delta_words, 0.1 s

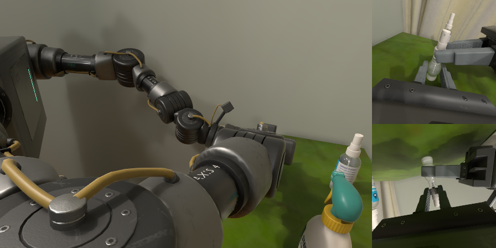R 200 282 492, 41 37 84, -90 1 44, 20. L 203 329 499, 92 24 -30, -31 0 -95, 30. Camera 964, 0 44 90, 100 -1 0

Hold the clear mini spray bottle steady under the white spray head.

R right 1 down 3 tipaway 0 close 4 L tipaway 0 close 5
